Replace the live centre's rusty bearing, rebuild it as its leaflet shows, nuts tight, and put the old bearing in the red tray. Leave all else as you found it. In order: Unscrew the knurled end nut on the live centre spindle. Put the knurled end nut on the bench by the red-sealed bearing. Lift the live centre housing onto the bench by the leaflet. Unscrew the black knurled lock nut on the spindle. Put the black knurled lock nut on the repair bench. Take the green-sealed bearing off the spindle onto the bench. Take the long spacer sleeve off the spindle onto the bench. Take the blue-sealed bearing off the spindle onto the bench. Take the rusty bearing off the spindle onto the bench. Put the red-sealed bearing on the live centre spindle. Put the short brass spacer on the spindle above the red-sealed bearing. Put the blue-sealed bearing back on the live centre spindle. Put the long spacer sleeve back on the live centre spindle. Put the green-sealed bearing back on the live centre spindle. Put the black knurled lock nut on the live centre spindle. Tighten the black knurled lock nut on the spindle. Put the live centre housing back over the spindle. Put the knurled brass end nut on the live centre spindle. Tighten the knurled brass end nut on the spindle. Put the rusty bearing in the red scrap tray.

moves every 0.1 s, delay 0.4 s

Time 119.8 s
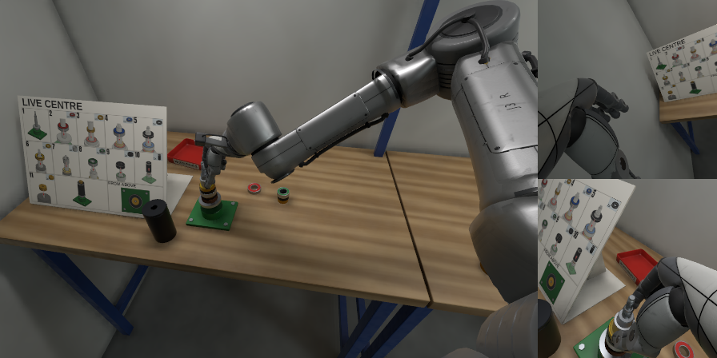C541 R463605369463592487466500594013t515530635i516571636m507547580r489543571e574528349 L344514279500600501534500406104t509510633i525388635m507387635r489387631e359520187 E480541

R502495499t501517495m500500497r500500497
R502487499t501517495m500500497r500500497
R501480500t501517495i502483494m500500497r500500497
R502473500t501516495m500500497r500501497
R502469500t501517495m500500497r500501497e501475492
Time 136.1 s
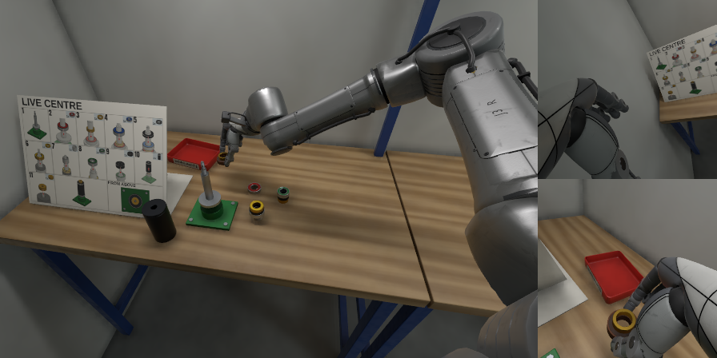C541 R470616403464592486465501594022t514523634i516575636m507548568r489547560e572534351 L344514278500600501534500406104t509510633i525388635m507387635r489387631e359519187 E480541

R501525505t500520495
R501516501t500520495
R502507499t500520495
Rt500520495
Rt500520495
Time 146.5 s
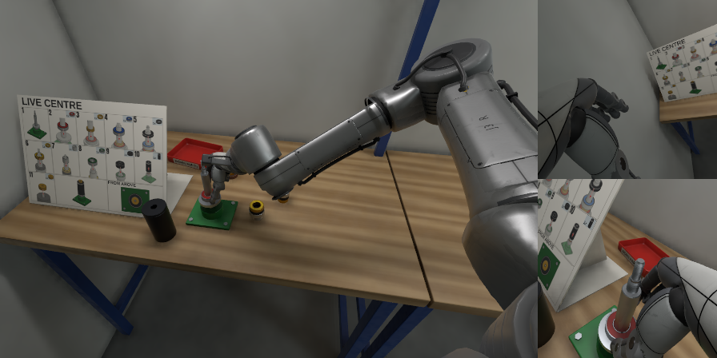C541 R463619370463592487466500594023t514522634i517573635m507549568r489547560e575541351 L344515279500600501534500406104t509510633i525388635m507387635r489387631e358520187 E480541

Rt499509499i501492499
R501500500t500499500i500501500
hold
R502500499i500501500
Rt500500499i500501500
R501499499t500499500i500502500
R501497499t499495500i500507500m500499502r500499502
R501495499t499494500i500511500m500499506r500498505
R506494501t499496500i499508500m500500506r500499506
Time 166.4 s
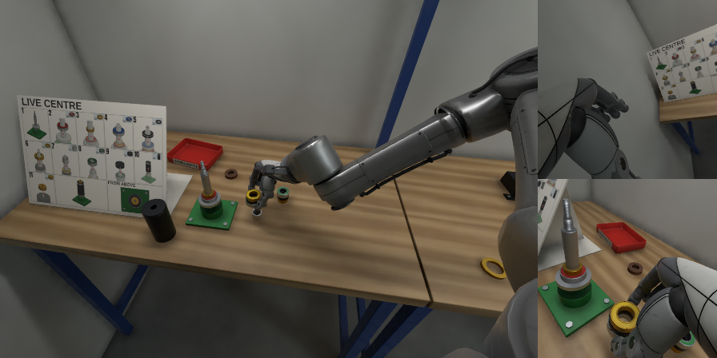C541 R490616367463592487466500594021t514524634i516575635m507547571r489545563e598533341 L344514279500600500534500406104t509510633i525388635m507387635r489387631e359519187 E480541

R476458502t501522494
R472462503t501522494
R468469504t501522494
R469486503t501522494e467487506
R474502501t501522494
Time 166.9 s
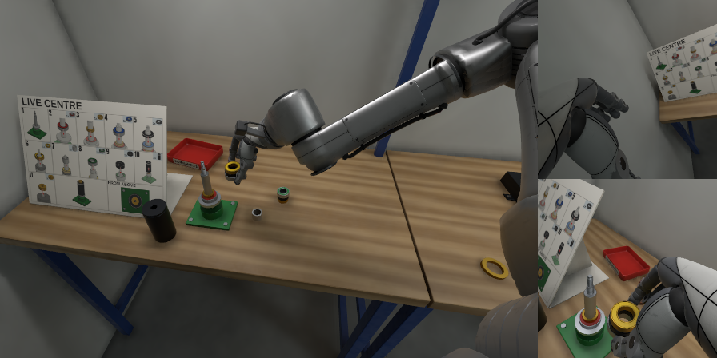C541 R478594368463592487466500594022t514524634i516575635m507548568r489546560e589516341 L344514279500600500534500406104t509510633i525388635m507387635r489387631e359519187 E480541

R486513500t501522494
R497517500t501522494
R503518500t501522495
R503516500t501522495
R501510499t501522494
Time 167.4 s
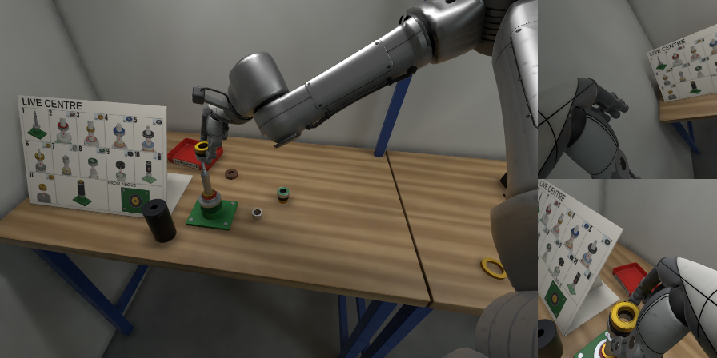C541 R463587369463592486466500594022t514524634i516575635m507548568r489546560e575512344 L344514279500600500534500406104t509510633i525388635m507387635r489387631e359519187 E480541

Rt501523494
Rt501523494
Rt501523494
Rt501523494
Rt501523494
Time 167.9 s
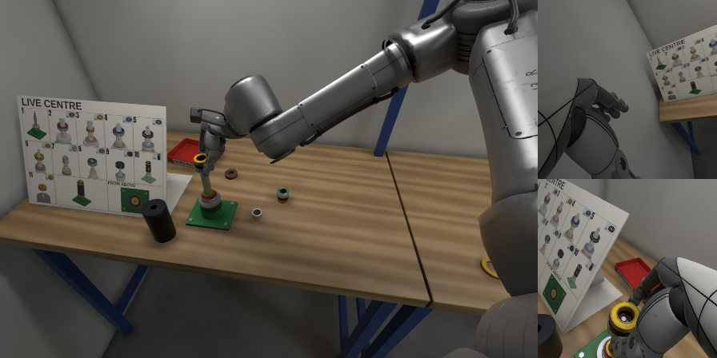C541 R463595370463592487466500594022t514523634i516575635m507548568r489546560e574518346 L344514279500600501534500406104t509510633i525388635m507387635r489387631e359519187 E480541

R502500500t501523494
R502502500t501523494
R502503499t501523494
R502504499t501523494
R502504499t501523494
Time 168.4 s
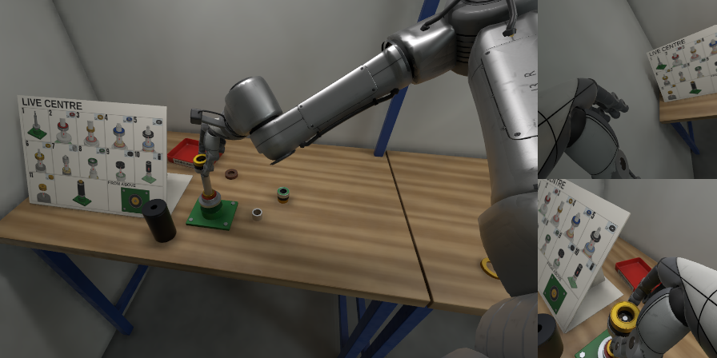C541 R463595370463592487466500594022t514523634i516575635m507548568r489546560e575518346 L344514279500600500534500406104t509510633i525388635m507387635r489387631e359519187 E480541

R502504499t501523494
R501504499t501523494
R501505499t500523494
R502505499t500523494
R502504499t500523494
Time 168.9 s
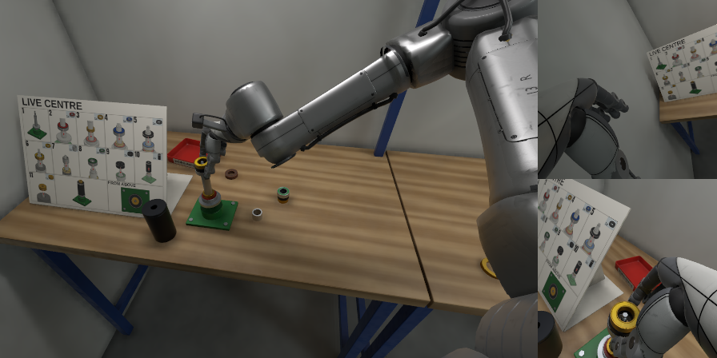C541 R463597370463592487466500594022t514523634i516575635m507548568r489546560e575520347 L344514279500600500534500406104t509510633i525388635m507387635r489387631e359519187 E480541

R502503499t500523494
R502502499t500523494
Rt500523494
Rt500522494
Rt500522494
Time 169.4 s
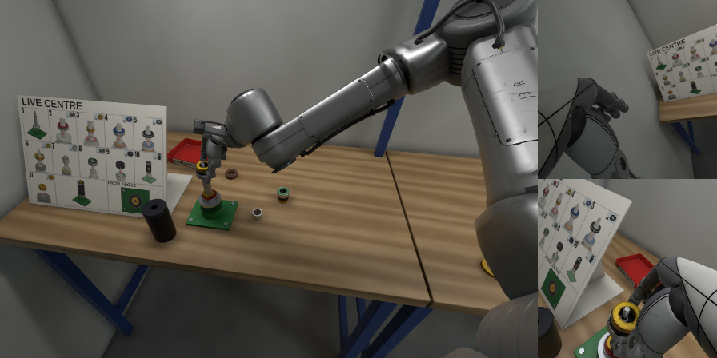C541 R463600370463592487466500594022t514523634i516575635m507548568r489546560e575522347 L344514279500600500534500406104t509510633i525388635m507387635r489387631e359519187 E480541

R502502499t500522494
R502508500t500522495e496504502
R501514500t500522495
R501517500t500522495
R502519499t500523494
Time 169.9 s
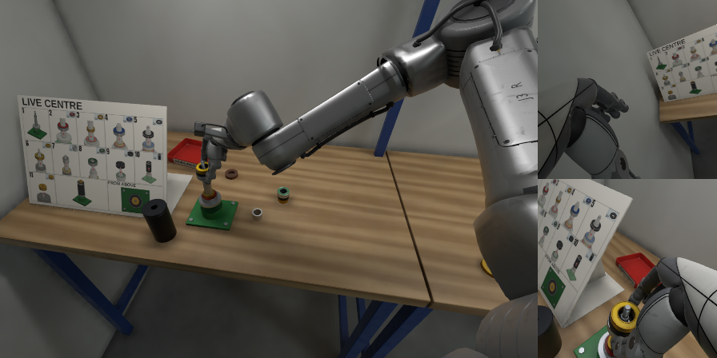C541 R463601370463592487466500594022t514524634i516575635m507548568r489546560e575523348 L344514279500600501534500406104t509510633i525388635m507387635r489387631e359519187 E480541

R502519499t500523494
R502517499t500523494
R501513500t500523494
R501509500t500523494
Rt499523494
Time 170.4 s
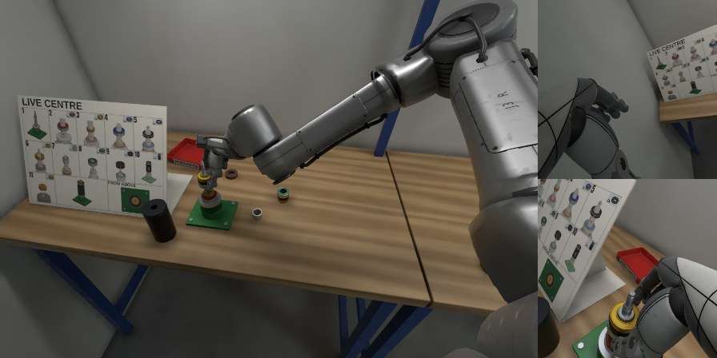C541 R463609370463592487466500594022t514523634i516575635m507548568r489546560e574530350 L344514279500600500534500406104t509510633i525388635m507387635r489387631e359519187 E480541

R502500499t499523494
Rt499523494
Rt499523494
Rt499513497i502487497
Rt500501500i500499500
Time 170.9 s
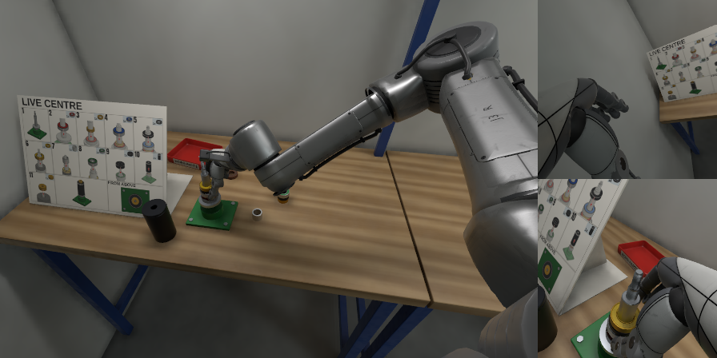C541 R463614370463592487466500594022t514523634i516575635m507548568r489546560e573534350 L344514279500600501534500406104t509510633i525388635m507387635r489387631e359519187 E480541

R502498499t500499500i500501500
hold
R502498500t500499500i500500499
R501498500i500501500
R501497500t499496500i500504500
R501496499t499493499i500509500m500499505r500498505
R505495500t499494500m500498508
R513495503t499498500m500498508r500499506e508493497
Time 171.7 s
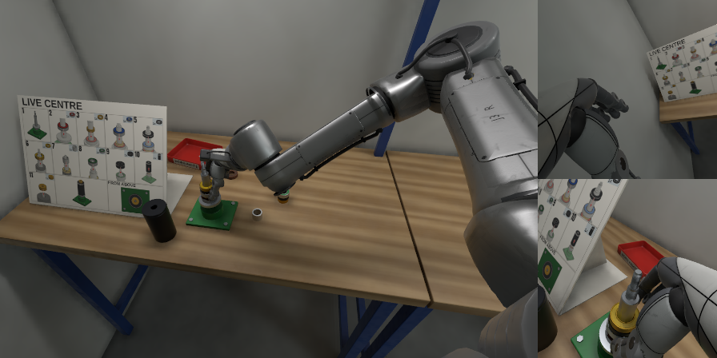C541 R463614370463592487466500594026t514521634i516577635m507548568r489546560e574534350 L344514279500600500534500406104t509510633i525388635m507387635r489387631e359519187 E480541

R524497506m499500507r500499506e518492494
R534499508r500499506
R541505503
R543512494m500500501
R542520487
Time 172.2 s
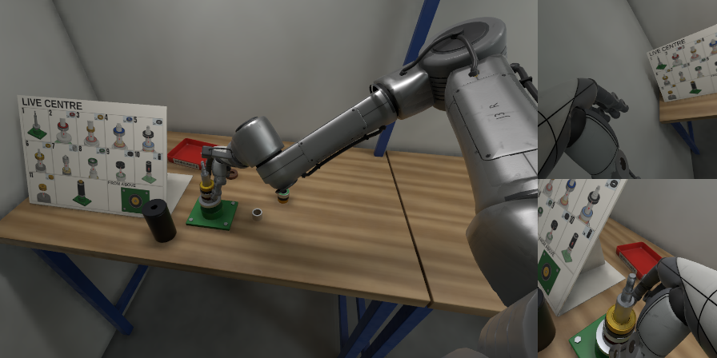C541 R466613371463592487466500594035t513515634i516586635m507546576r489544566e578531349 L344514279500600501534500406104t509510633i525388635m507387635r489387631e359520187 E480541

R539524484
R532524486e525516490
R521522491
R510516496
R503508499
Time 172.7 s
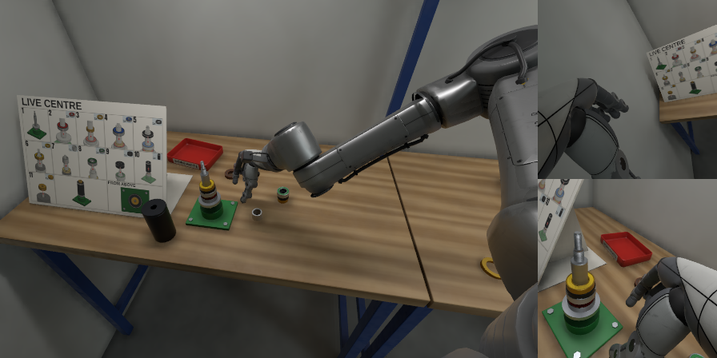C541 R486618369463592487466499594035t513515634i516586635m506547580r489543571e597537343 L344514279500600501534500406104t509510633i525388635m507387635r489387631e358519187 E480541

hold
hold
hold
hold
R502507500
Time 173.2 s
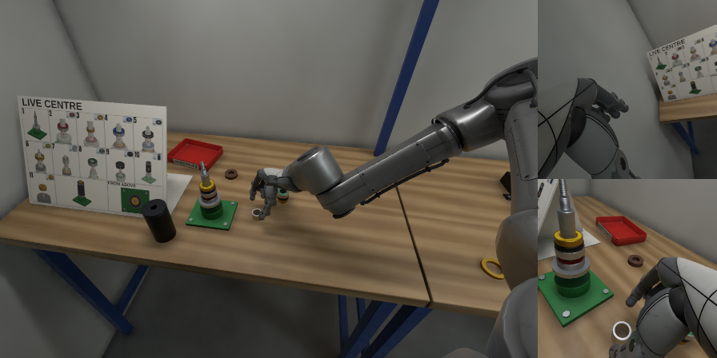C541 R493627366463592487466500594035t513515634i516586635m506547580r489543571e601542341 L344514279500600500534500406104t509510633i525388635m507387635r489387631e358519187 E480541

R502515501
R502519500
R501517500
R501510500
R501503499
hold
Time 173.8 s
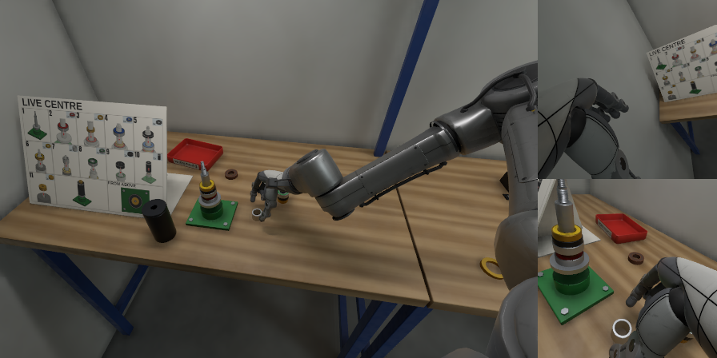C541 R493630367463592487466500594035t513515634i516586635m506547580r489543571e600546342 L344514279500600501534500406104t509510633i525388635m507387635r489387631e358519187 E480541

hold
Ri500498500
Rt500504500i500495500
Rt501507500i500492500
Rt501510500i500490500
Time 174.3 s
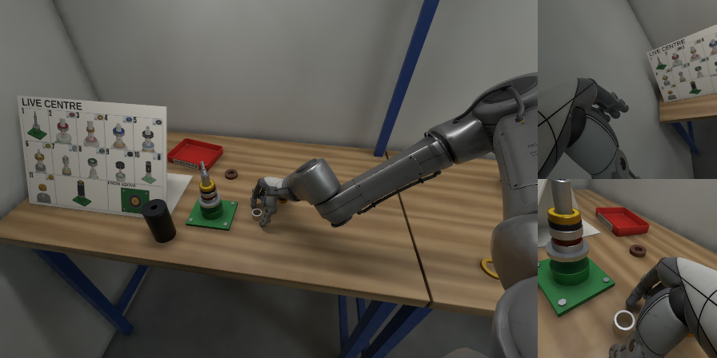C541 R494634367463592487466500594035t513515634i516586635m506547580r489543571e600548342 L344514279500600501534500406104t509510633i525388635m507387635r489387631e358519187 E480541

Rt501509500i500489500
Rt501509500i500489500
Rt502509500i501490500
Rt501509500i500495500
Rt500501499i501497499
Rt500506498i501490497m500500498r500500498
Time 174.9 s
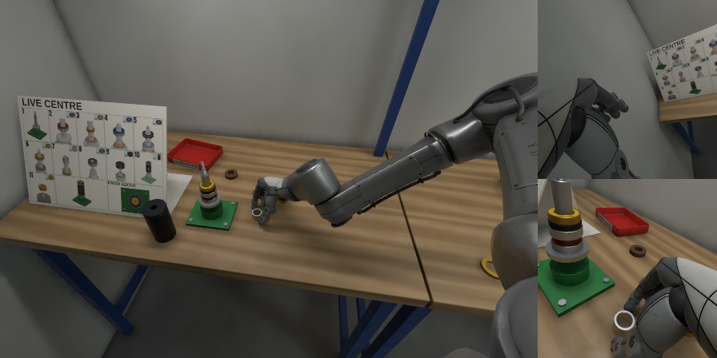C541 R494634367463592487466500594016t515527634i516572635m507547580r489543571e600548342 L344514279500600500534500406104t509510633i525388635m507387635r489387631e358519187 E480541

Rt501513496i503483495m500500496r500500497
Rt501516496i502484495r500500497
Rt501518495i502484495m500500497r500500497
R501498499t502519495m500500497r500500497
R501495499t502518495m500500497r500500497
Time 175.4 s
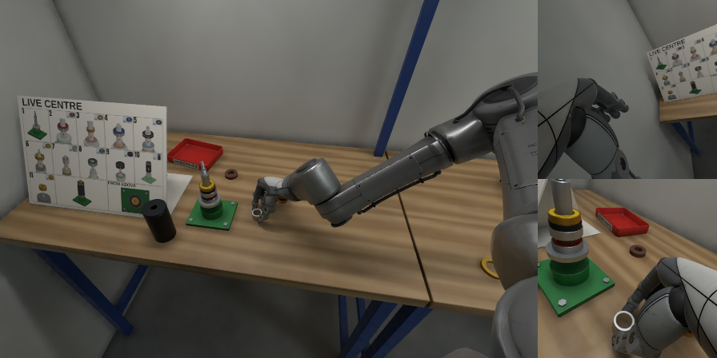C541 R494634367463592487466500594012t515529634i517568635m507547579r489543570e600548342 L344514279500600501534500406104t509510633i525388635m507387635r489387631e358519187 E480541

R501487499t502518495m500500497r500501497
R500478499t502518495m500500497r500501497e498479500
R495467500t502517495m500500497r500501497
R489458500t502517495m500500497
R482454501t502517495m500501497r500501498
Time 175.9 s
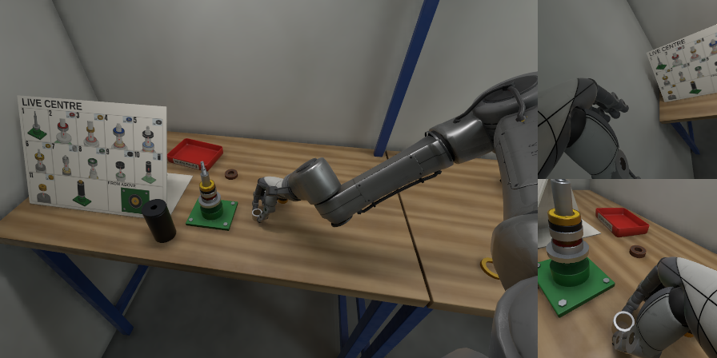C541 R494633367463592487466500594011t515530634i516567635m507547573r489544565e601547341 L344514279500600500534500406104t509510633i525388635m507387635r489387631e358519187 E480541

R478452502t502517495i503483494e481462502
R477451502t502517495m500501499r500502499
R478449501t502517495
R478448501t502517495
R476449501t501517496e476460496
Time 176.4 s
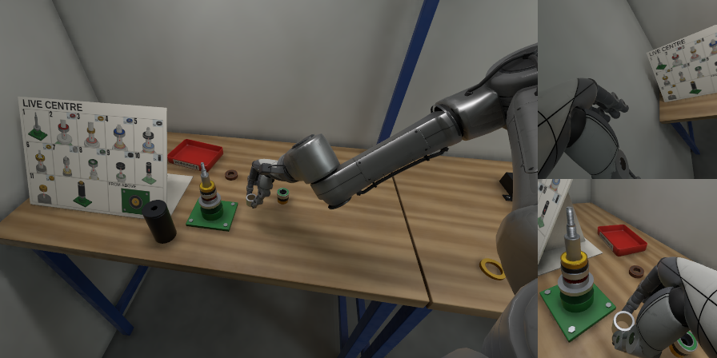C541 R488615367463592487466500594012t515530634i516568635m507548568r489545561e596531342 L344515279500600501534500406104t509510633i525388635m507387635r489387631e358520187 E480541

R470454502t502517496
R466464503t502518495
R469485503t502518495
R477504502t502518495i502484495
R489515501t502518495
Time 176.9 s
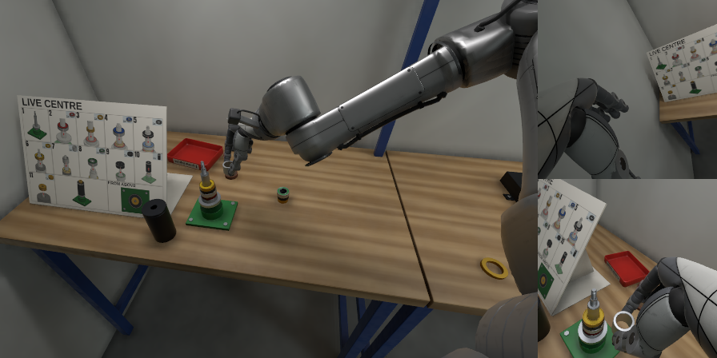C541 R475589368463592487466500594012t515529634i517567635m507548568r489547560e585511340 L344514279500600500534500406104t509510633i525388635m507387635r489387631e358520187 E480541

R498517500t502518495
R502517499t502518495e496512506
R502516499t502517495
R501510499t502517495
R501504500t502517495
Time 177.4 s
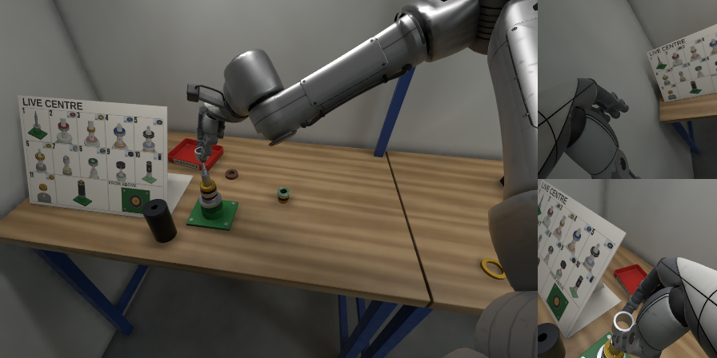C541 R463587370463592487466500594012t515530634i516568635m507548568r489547560e576512344 L344515279500600500534500406104t509510633i525388635m507387635r489387631e359519187 E480541

Rt502517495
Rt502517495
Rt502517495
Rt502517495
Rt502517495
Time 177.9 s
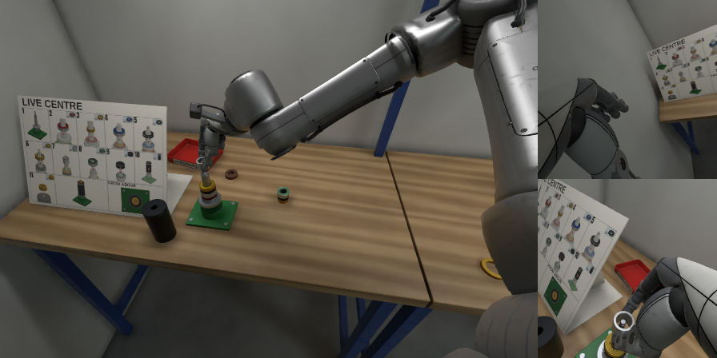C541 R463592370463592487466500594012t515530634i516568635m507548568r489547560e575515345 L344514279500600501534500406104t509510633i525388635m507387635r489387631e359520187 E480541

R501500499t502517495
R501502499t502517495
R501504499t502517495
R501505499t502517495
R501505499t502517495
R501505499t502517495
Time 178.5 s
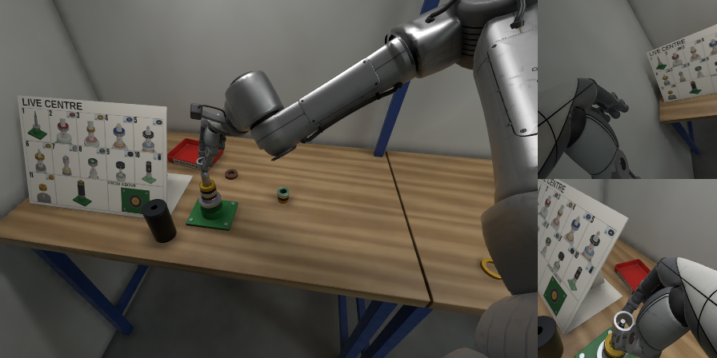C541 R463593370463592487466500594012t515530634i516568635m507548568r489547560e575515345 L344514279500600501534500406104t509510633i525388635m507387635r489387631e359520187 E480541

R502506499t502517495
R502506499t502517495
R502505500t502517495
R502504500t502517495
R502504499t502517495
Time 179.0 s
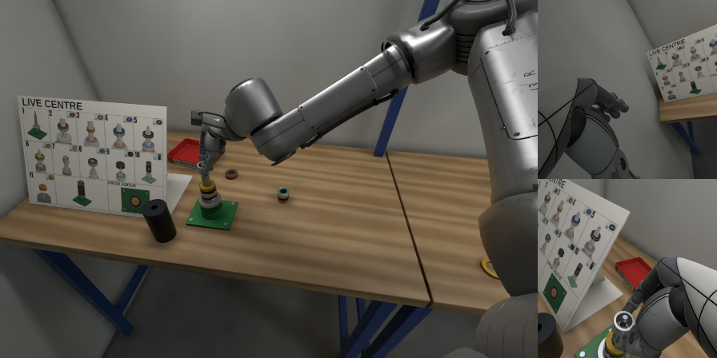C541 R463596369463592487466500594012t515530634i516568635m507548568r489547560e575518346 L344514279500600500534500406104t509510633i525388635m507387635r489387631e359520187 E480541

Rt502517495i503483494
Rt502516495
Rt502516495
Rt502516495
R501502499t502516496
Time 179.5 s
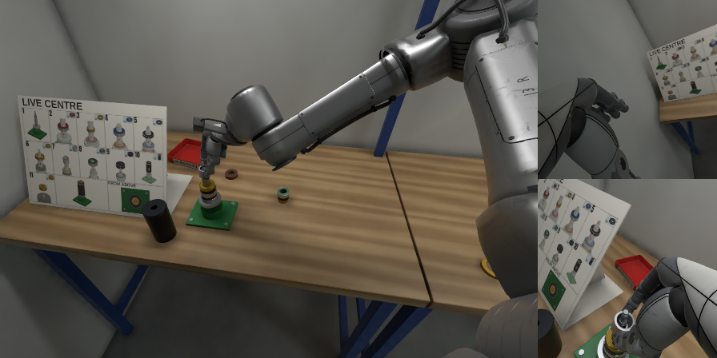C541 R463598370463592487466500594012t515530634i517568635m507548568r489547560e575520347 L344514279500600500534500406104t509510633i525388635m507387635r489387631e359520187 E480541

R501509499t502516496
R501515500t502516496
R501516500500499500500t502516495
R501512500t502517495
R501506500t502517495
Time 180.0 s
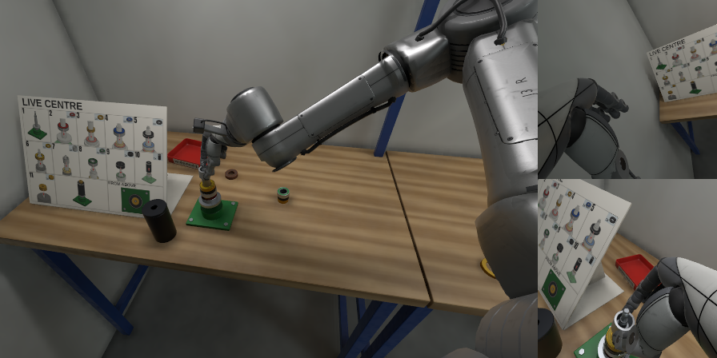C541 R463600370463592487466500594012t515530634i517568635m507548568r489547560e575522347 L344514279500600501534500406104t509510633i525388635m507387635r489387631e359520187 E480541

Rt502517496
Rt502517496
Rt502517496
Rt501511497i501489497
Rt500503499i500497499e496497500
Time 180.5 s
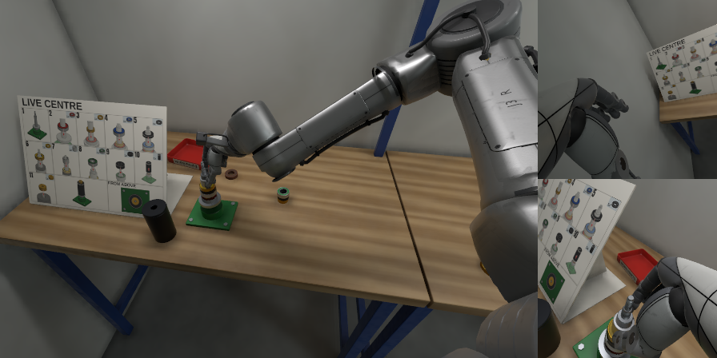C541 R463605370463592486465500594012t515530634i517568635m507548568r489547560e574526349 L344514279500600501534500406104t509510633i525388635m507387635r489387631e359520187 E480541

R501499499t500499500i500501500
hold
Ri500501500
R501499499t500499500
R501498499t499497500i500503500
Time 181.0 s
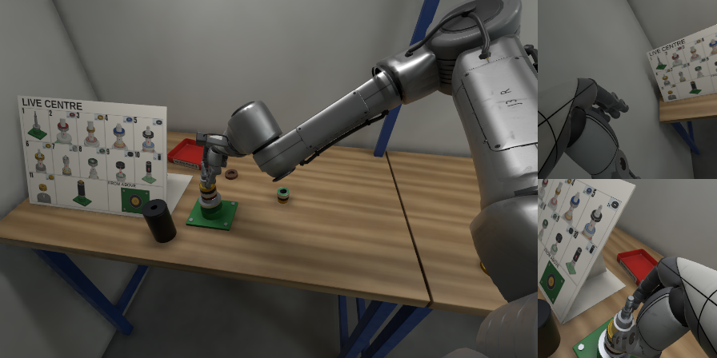C541 R463605370463592487466500594014t515528634i516569635m507548568r489547560e574525349 L344514279500600500534500406104t509510633i525388635m507387635r489387631e359520187 E480541

R501495499t499493500i500509500m500499504r500498504
R504494500t499491500i500511500r500497507
R513495503i500509500m500500506r500497507
R523497506i500505500m500500507r500499506
R532499509m500500507r500500504
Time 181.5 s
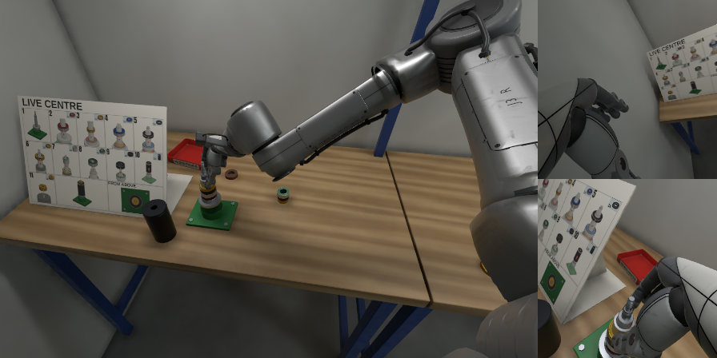C541 R463605370463592487466500594020t514525634i516574635m507548569r489546561e573525348 L344514279500600500534500406104t509510633i525388635m507387635r489387631e359520187 E480541

R538501512e529498490
R542507512m500500502e530503489
R544513512m500500501r500500501e533507488
R547518511e534511487
R548519511
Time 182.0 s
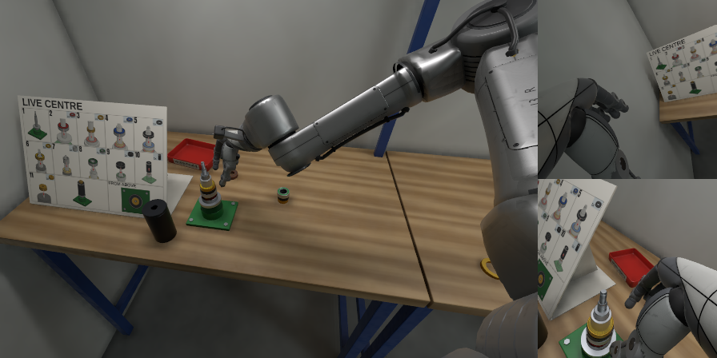C541 R474604374463592487466500594031t513518634i516583635m507547579r489544570e584524345 L344514279500600501534500406104t509510633i525388635m507387635r489387631e358520187 E480541

R547519511
R545518511
R542519509
R535521507
R522521505
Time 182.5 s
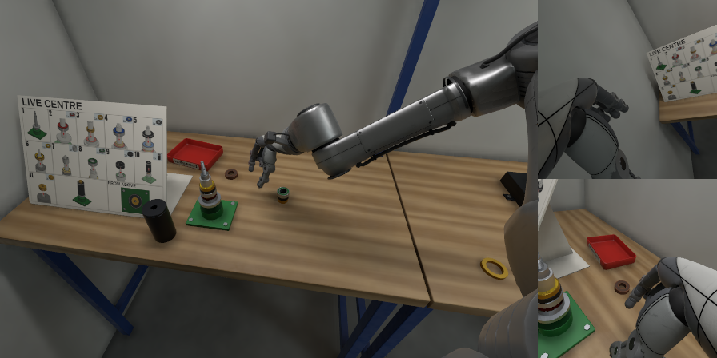C541 R497612380463592487466500594031t513518634i516583635m507547580r489544571e602529338 L344514279500600501534500406104t509510633i525388635m507387635r489387631e358520187 E480541

R510517502
R503510500
hold
hold
hold
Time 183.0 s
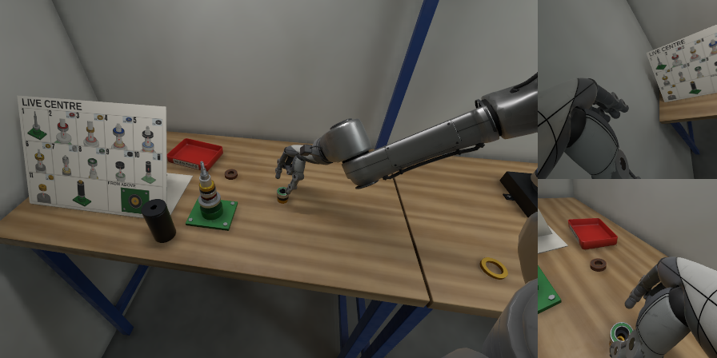C541 R512623384463592486465500594031t513518634i516583635m507547580r489544571e611535333 L344514279500600501534500406104t509510633i525388635m507387635r489387631e358519187 E480541

R501506499e497502503
R501513499
R501515499
R501513500
R501508499
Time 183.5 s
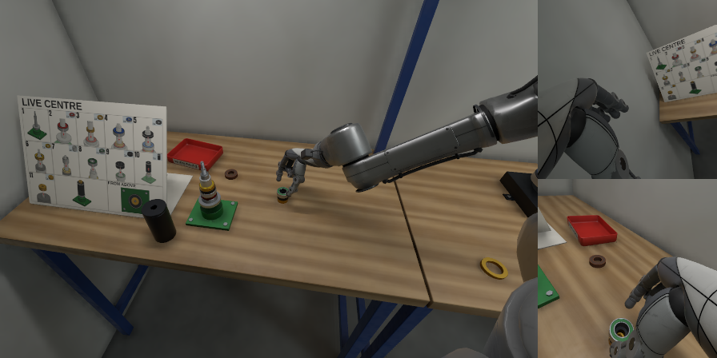C541 R512624384463592487466500594031t513518634i516583635m507547580r489544571e611537334 L344514279500600501534500406104t509510633i525388635m507387635r489387631e358519187 E480541

hold
hold
hold
hold
R501500500t500502500i500498500
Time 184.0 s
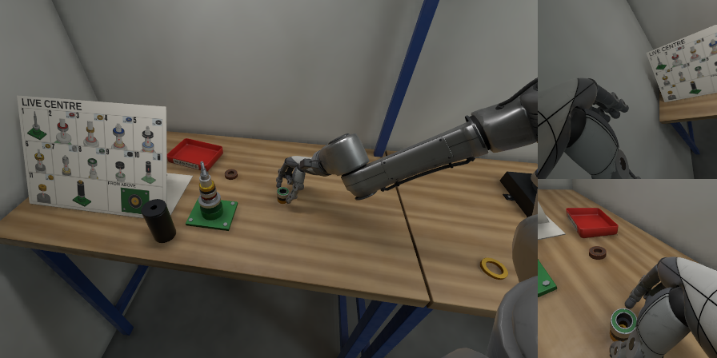C541 R512630383463592486466500594031t513518634i516583635m507547580r489544571e610541334 L344514279500600500534500406104t509510633i525388635m507387635r489387631e358520187 E480541

R501501500t501505500i500495500
Rt502508500i500492500
Rt502510500i500490500
Rt500501500i500498500
Rt500506499i500493499m500500499r500500499
Rt501512497i502487497m500500496r500500497
Rt501517496i502483496
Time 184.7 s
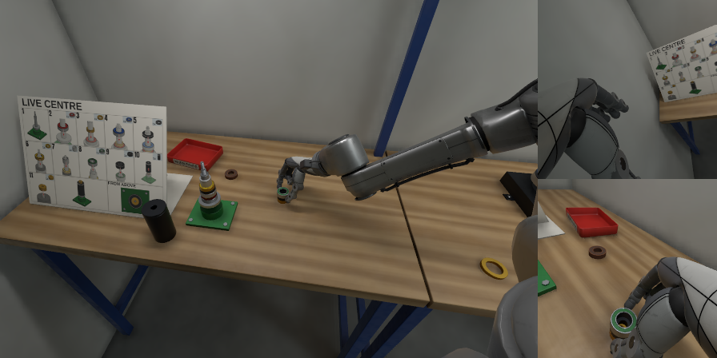C541 R512630384463592486466500594022t514524634i517577636m507547580r489544571e610541335 L344514279500600500534500406104t509510633i525388635m507387635r489387631e358520187 E480541

R501498499t501516496m500500497r500500497
R501495499t501517496i502483495m500500497r500500497
R500487499t501518496m500500497r500500497
R498478499t501518496m500500497r500500497
R489468496t501518495m500500497r500501497
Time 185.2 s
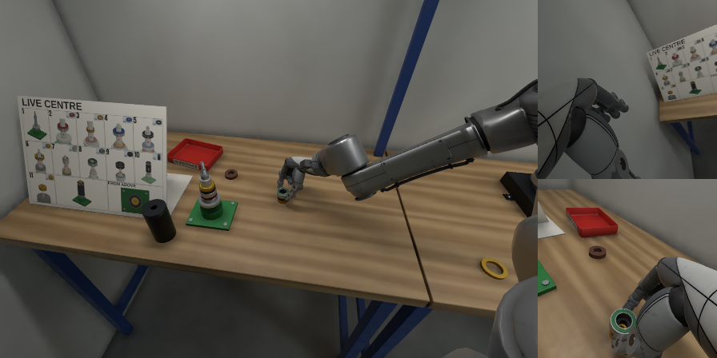C541 R512630384463592486466500594017t515527634i517573635m507547576r489544569e611541335 L344514279500600500534500406104t509510633i525388635m507387635r489387631e358520187 E480541

R478463493t501517495m500500497r500501497
R467461490t501517495m500500497r500501497e478472509
R462463489t501517495m500501497e473473511
R461463489t501517496r500501498e472473510
R462462489t501517496
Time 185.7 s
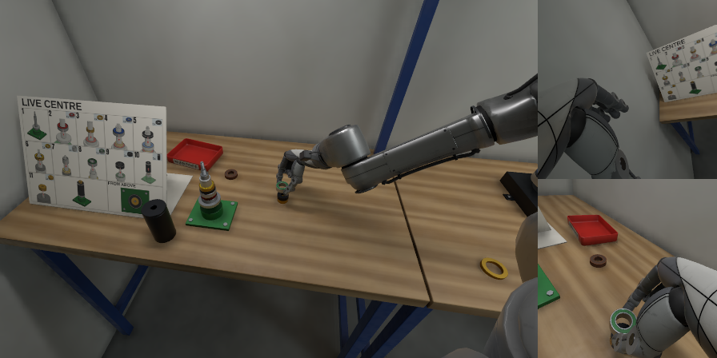C541 R509620383463592487466500594017t515527634i517573635m507547571r489544564e609533334 L344514279500600500534500406104t509510633i525388635m507387635r489387631e358520187 E480541

R462461489t501517496r500501499
R461461488t501518495
R461462487t501518495
R460465487t501518495e464473504
R458475488t501517496e460479506
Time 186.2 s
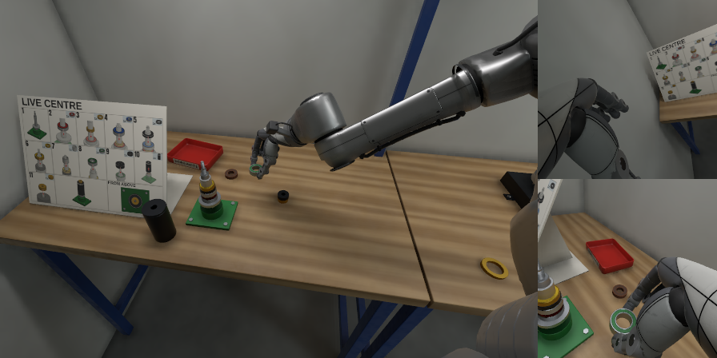C541 R489601378463592486466500594017t515527634i517573635m507548568r489546560e596519338 L344514279500600500534500406104t509510633i525388635m507387635r489387631e359519187 E480541

R459486489t501517496e459488508
R472501492t501517496
R488513495t501517495
R499518498t501518495
R502515499t501518495
